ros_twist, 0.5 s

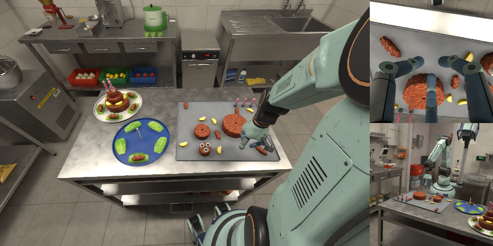R 257 -176 948, 0 1 -100, 65 76 1, 30, tips 0 -23 146, 19 11 146, -20 12 146. Base. Head -20 52. Camera 45 185 1497, 59 -21 -78, -34 -94 0

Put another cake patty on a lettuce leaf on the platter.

twist: {linear: {x: -0.044, y: -0.169, z: -0.049}, angular: {x: 0.01, y: -0.01, z: 0.03}}
gripper: {position: 0.029}
thumb: {thumb_x: 0.000, thumb_y: 0.000, thumb_z: 0.000}
index: {index_x: 0.000, index_y: 0.000, index_z: 0.000}
middle: {middle_x: 0.000, middle_y: 0.000, middle_z: 0.000}
cmd_vel: {linear: {x: 0.000, y: 0.000}, angular: {z: 0.000}}
head: {pan: 0.00, tilt: 0.00}
